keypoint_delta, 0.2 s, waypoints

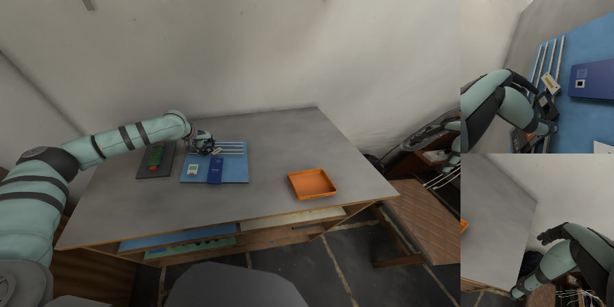R 482 292 247, 0 100 0, 15 0 99, 81, tips 13 -10 103, 18 89 104, 3 90 105. L -109 475 441, -1 100 -1, -71 -1 -70, 38, tips 12 -5 104, 13 -73 105, 6 -37 61. Base. Head 8 41. Camera 509, -2 75 66, 100 2 0

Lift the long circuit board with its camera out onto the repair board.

R500500500500500500500500500 L501491500502501503496501497t500499500i500499500m500500500 B500500500
